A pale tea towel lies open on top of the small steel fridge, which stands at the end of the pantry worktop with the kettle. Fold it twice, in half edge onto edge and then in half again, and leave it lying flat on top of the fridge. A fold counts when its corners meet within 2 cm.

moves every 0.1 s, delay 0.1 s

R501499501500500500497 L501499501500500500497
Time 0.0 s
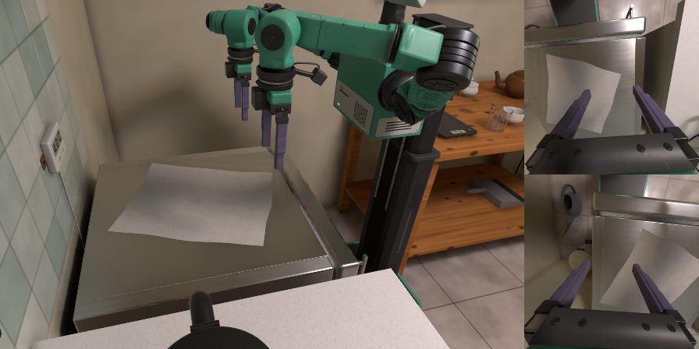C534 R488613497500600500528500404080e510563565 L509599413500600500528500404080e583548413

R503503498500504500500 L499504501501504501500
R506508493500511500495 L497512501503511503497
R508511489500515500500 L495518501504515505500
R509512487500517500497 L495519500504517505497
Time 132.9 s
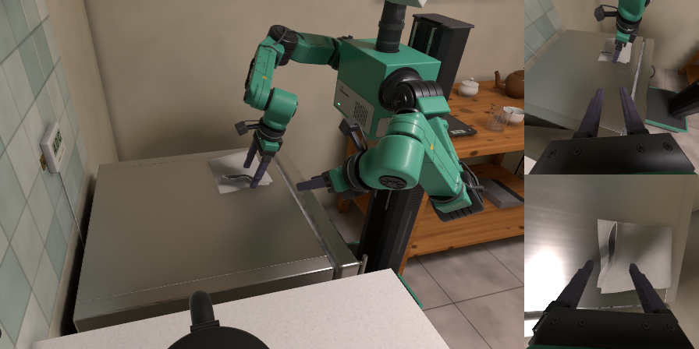C534 R496646464468594511473480594068e514572528 L527612409453562563581500559030e606616408

hold
hold
hold
hold
R490497496495500498500
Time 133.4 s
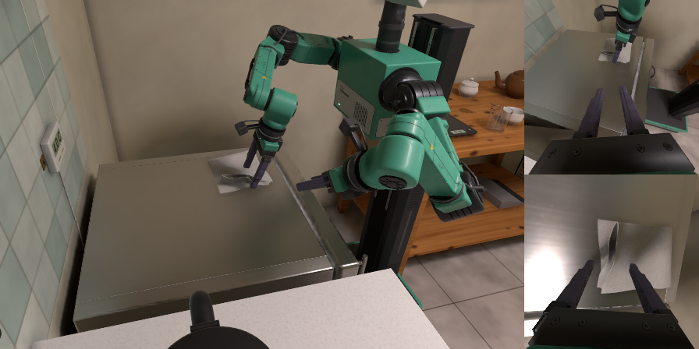C534 R496646464468594511473480594068e514572528 L527612409453562563581500559030e606616408

R479495491491500496500
R474494487489500494500
R475494484488501494500
R483495481489500495500
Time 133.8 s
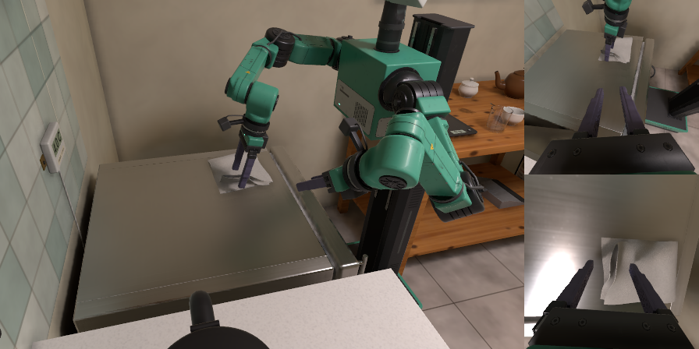C534 R485644458476597497472496596068e512576530 L527612409453562563581500559030e606616408

R491498480491500497500
R498501482493500498500
R502504485495500499500
R503506489497500500500
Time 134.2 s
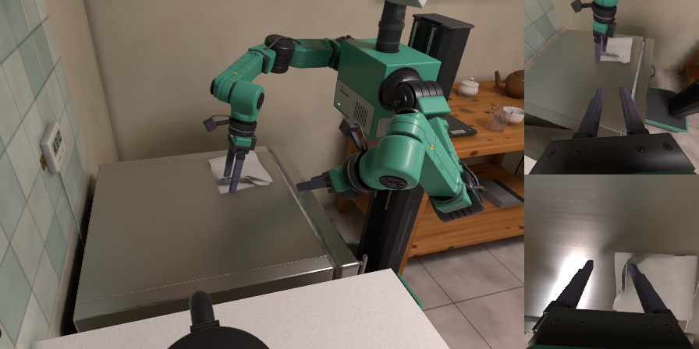C534 R483644450481597487472507596068e514579527 L528612409453562563581500559030e606616408

R502508493498500500500
R502508497
R501506500
R501495501
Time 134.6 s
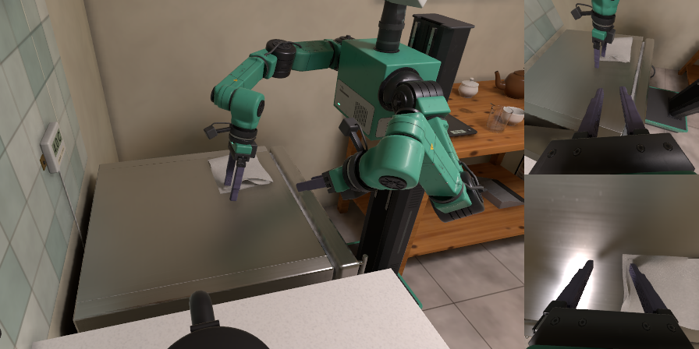C534 R484648447481597486472509596068e514582525 L527612409453562563581500559030e606616408

R501483501
R501478501
R501479502
R500487502
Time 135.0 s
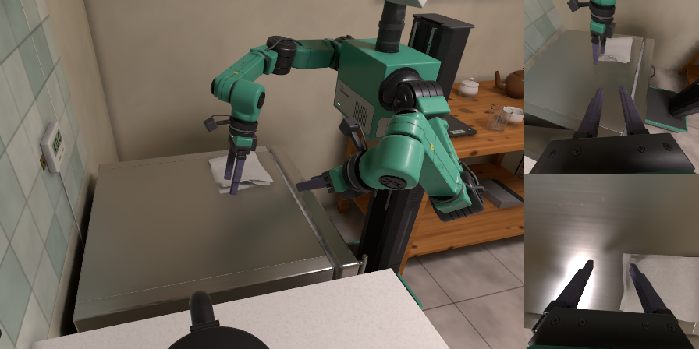C534 R484640447481597485472509596068e515578526 L528612409453562563581500559030e606616408

hold
R501499501
hold
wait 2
R508499504500500499500
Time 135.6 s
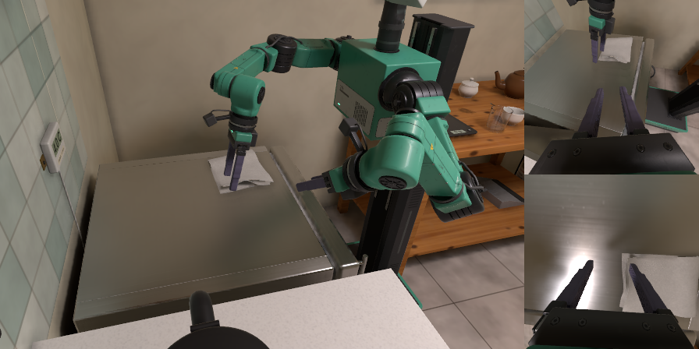C534 R484639447481597486472509596068e515578526 L528612409453562563581500559030e606616408

R517500508
R524501511500500498500
R527504512501499496500
R520510509
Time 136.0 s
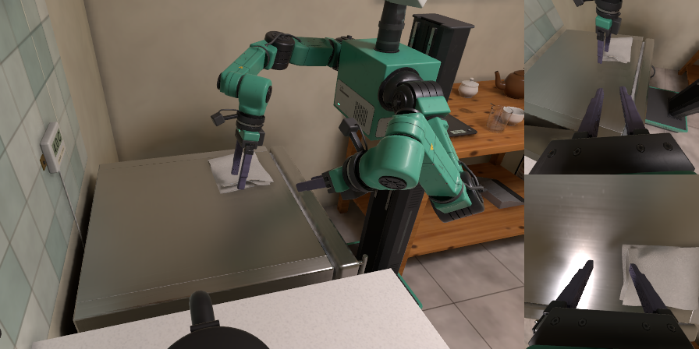C534 R491640450483598486472509596068e512576531 L528612409453562563581500559030e606616408

R511516505501500498500
R503516502
R499513500
R498510500
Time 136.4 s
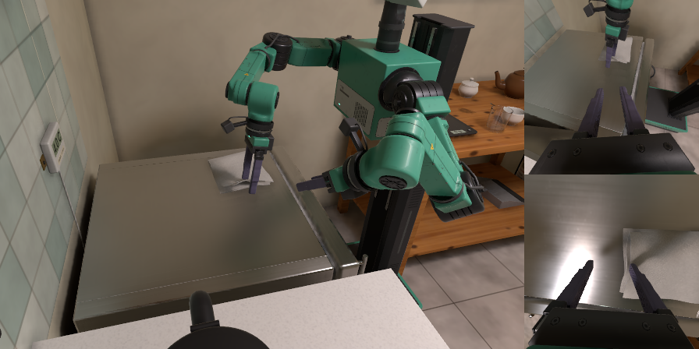C534 R495646452486598487472509596068e512579531 L527612409453562563581500559030e606616408

R498507500
R498503500
R498499500
R497490500
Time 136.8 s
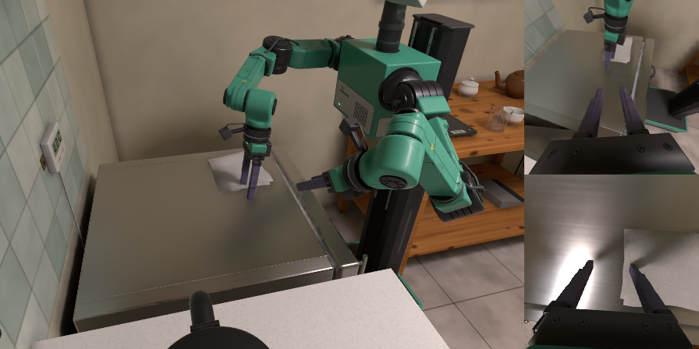C534 R494649451486598487472508596068e512580530 L528612409453562563581500559030e606616408

R495481499
R489482497
R485488495
R489494496
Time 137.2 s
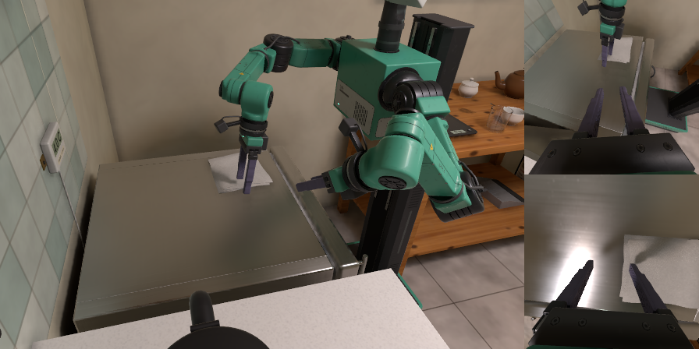C534 R490643450486598487472509596068e513579528 L527612409453562563581500559030e606616408

hold
hold
hold
R501487504499500500506
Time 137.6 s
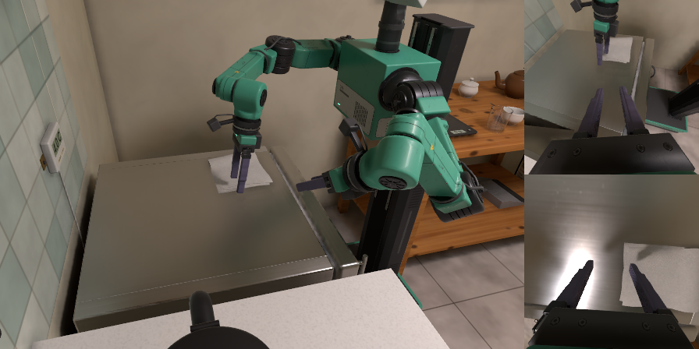C534 R488642449486598487472509596068e514579527 L527612409453562563581500559030e606616408

R503474506499500500510
R505465513
R508460520501500500500
R511461527502500500500
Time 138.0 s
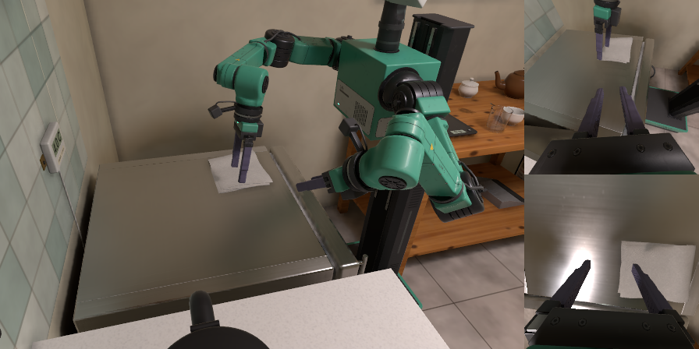C534 R489630452486598486472509596078e512571533 L527612409453562563581500559030e606616408

R513466531502500501500
R511475529502500501500
R509483523503500500500
R506491513
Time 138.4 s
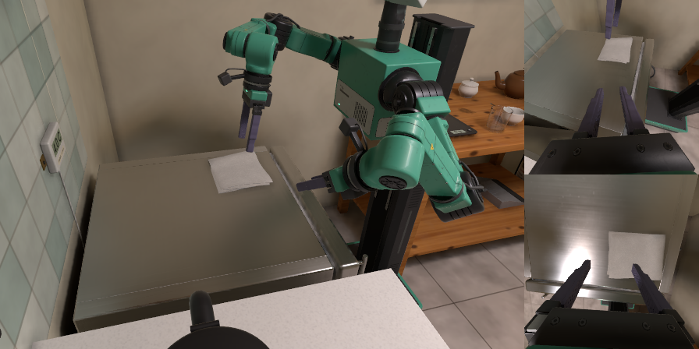C534 R494617464484598488472507596078e511564543 L528612409453562563581500559030e606616408

hold
R501500502
hold
hold
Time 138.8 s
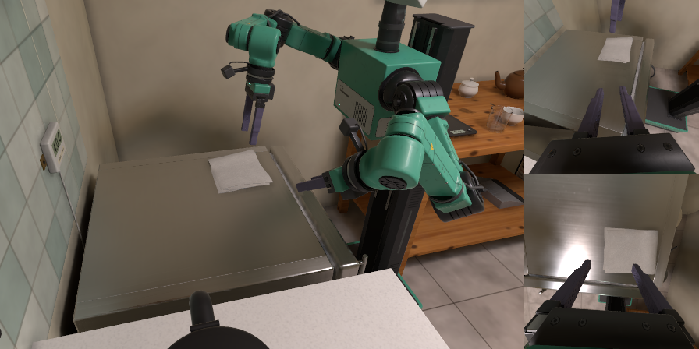C534 R495616466484598490472505596078e511564544 L527612409453562563581500559030e606616408

hold
hold
hold
hold
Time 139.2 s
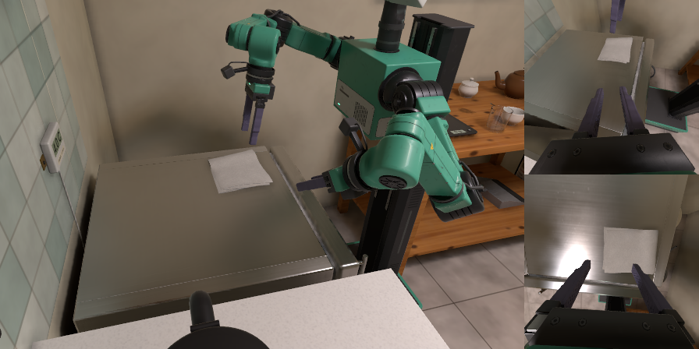C534 R495616466484598490472505596078e511564544 L528612409453562563581500559030e606616408

hold
hold
hold
hold
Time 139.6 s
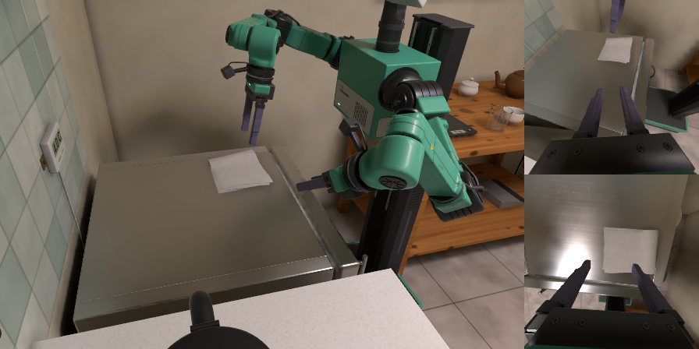C534 R495616466484598490472505596078e511564544 L527612409453562563581500559030e606616408

done
